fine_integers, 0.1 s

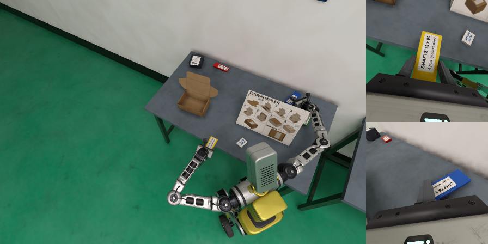R 511 -691 63, 88 -6 -47, -6 -100 0, 0. L 430 114 102, 38 -55 -75, -82 -58 0, 56. Base. Camera -32 399 1459, 47 -13 -87, -42 -90 -9
51107,-69093,6290,26626,-771,15995,0,43012,11403,10210,23630,-12267,9023,5552,0,0,0

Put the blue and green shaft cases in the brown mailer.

52389,-68432,5489,26630,-769,15998,27,42986,11427,10270,23612,-12254,9056,4405,-16,0,0
